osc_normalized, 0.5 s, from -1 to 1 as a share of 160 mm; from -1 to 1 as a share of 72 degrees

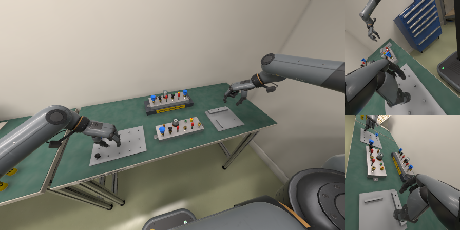R 541 -456 140, 2 3 -100, 67 74 4, 29, tips 17 15 123, 26 77 125, 6 44 75, -13 40 67. L 466 183 71, -1 -5 -100, 4 100 -5, 21, tips 16 -20 124, 26 -73 125, 6 -43 75, -13 -40 67. Base. Head -14 45. Camera 129 -19 536, 69 -17 -71, -24 -97 0

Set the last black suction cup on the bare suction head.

[0.000, 0.000, 0.000, 0.000, 0.000, 0.000, 0.40, 0.000, 0.000, 0.000, 0.000, 0.000, 0.000, 0.000, 0.000, 0.000, 0.000, 0.000, 0.000, -0.036, 0.445, -0.154, -0.004, 0.001, -0.115, 0.55, 0.000, 0.000, 0.000, 0.000, 0.000, 0.000, 0.000, 0.000, 0.000, 0.000, 0.000, 0.000, 0.000, 0.000, 0.000, 0.000, 0.000]
